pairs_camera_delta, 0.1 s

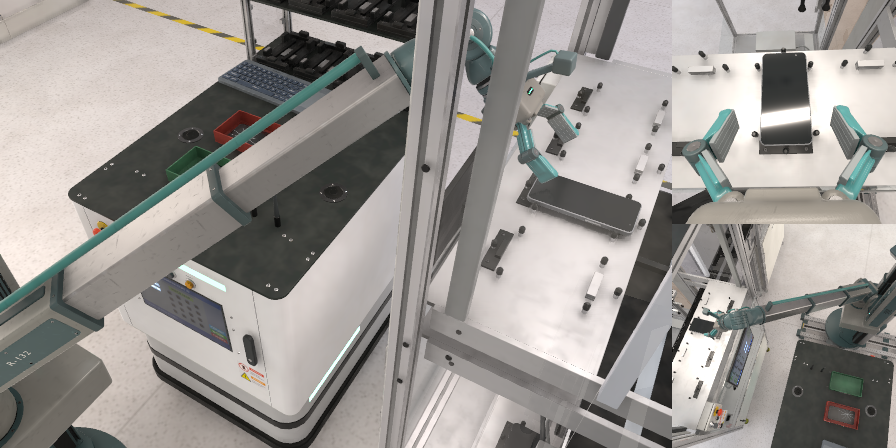R 327 -95 872, 66 73 17, -51 61 -61, 96. Base. Camera 954, -1 -71 -71

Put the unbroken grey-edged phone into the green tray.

position x=+1 y=+2 z=+1 | base forward=+0 left=+0 turn_left=+0.0
